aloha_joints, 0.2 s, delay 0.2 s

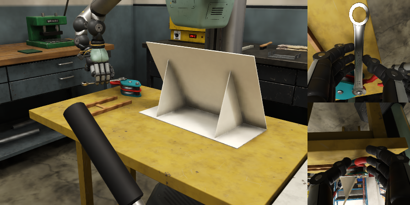R joints 83 59 -117 95 -50 36 -79, 406 -245 901, -30 61 -73, -90 -44 0, 28, tips 0 -23 144, 23 22 146, 0 22 146, -23 22 146. L joints 95 -16 -118 73 -64 14 -92, 466 -134 925, -2 2 -100, -4 -100 -2, 13, tips 0 16 144, 23 -16 147, 0 -15 147, -23 -14 146. Torso joints 827. Base. Camera 864 1139 1263, -44 -84 -32, -89 46 0
[1.650, -0.283, -2.060, 1.267, -1.121, 0.239, -1.606, 0.10, 0.000, 0.016, 0.144, 0.023, -0.016, 0.147, 0.000, -0.015, 0.147, -0.023, -0.014, 0.146, 1.454, 1.037, -2.047, 1.664, -0.874, 0.624, -1.381, 0.22, 0.000, -0.023, 0.144, 0.023, 0.022, 0.146, 0.000, 0.022, 0.146, -0.023, 0.022, 0.146, 0.827, 0.000, 0.000, 0.000]

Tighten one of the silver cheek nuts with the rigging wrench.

[1.639, -0.258, -2.044, 1.280, -1.133, 0.234, -1.548, 0.00, 0.000, 0.005, 0.140, 0.023, -0.006, 0.143, 0.000, -0.011, 0.145, -0.023, -0.007, 0.144, 1.454, 1.038, -2.046, 1.666, -0.874, 0.623, -1.380, 0.22, 0.000, -0.024, 0.145, 0.023, 0.022, 0.146, 0.000, 0.023, 0.146, -0.023, 0.022, 0.146, 0.827, 0.000, 0.000, 0.000]
